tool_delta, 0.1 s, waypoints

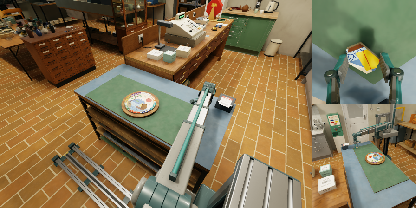R 336 770 742, 0 100 0, -20 0 98, 55. Base. Camera 1601, 0 68 74, 100 0 0

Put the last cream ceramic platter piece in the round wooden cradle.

R510503469500500501494 B500500500
